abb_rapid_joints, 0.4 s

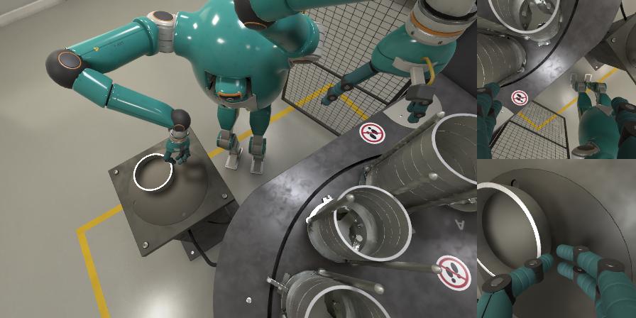R joints 126 51 -120 131 -109 69 154, 400 -175 42, 27 -26 -93, -66 65 -37, 3, tips 0 -12 145, 12 8 146, -12 8 146. L joints 162 9 96 81 -135 -115 24, 378 354 509, 0 0 -100, 0 -100 0, 126, tips 0 75 145, 12 -74 147, -12 -74 147. Torso joints 430. Camera 668 199 853, -37 -15 -92, -23 97 -6
T_ROB_R: MoveAbsJ [126.4,51.0,-120.1,131.5,-108.7,68.8,153.6], vmax, fine, tool0;
T_ROB_R: g_MoveTo 3.0;
T_ROB_R: Set_thumb [0.0,-11.8,144.9];
T_ROB_R: Set_index [11.5,8.3,146.0];
T_ROB_R: Set_middle [-11.5,8.3,146.0];
T_ROB_L: MoveAbsJ [162.2,8.9,96.2,80.6,-135.1,-115.1,23.5], vmax, fine, tool0;
T_ROB_L: g_MoveTo 126.1;
T_ROB_L: Set_thumb [0.0,75.2,145.4];
T_ROB_L: Set_index [11.5,-74.1,146.5];
T_ROB_L: Set_middle [-11.5,-74.1,146.5];
Set_torso [430.4];

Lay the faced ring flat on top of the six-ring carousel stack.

T_ROB_R: MoveAbsJ [129.7,55.4,-120.2,133.1,-105.6,68.9,149.4], vmax, fine, tool0;
T_ROB_R: g_MoveTo 27.3;
T_ROB_R: Set_thumb [0.0,-22.9,145.2];
T_ROB_R: Set_index [11.5,21.7,146.4];
T_ROB_R: Set_middle [-11.5,21.7,146.4];
T_ROB_L: MoveAbsJ [161.8,8.8,96.4,80.9,-135.0,-114.9,23.5], vmax, fine, tool0;
Set_torso [431.7];
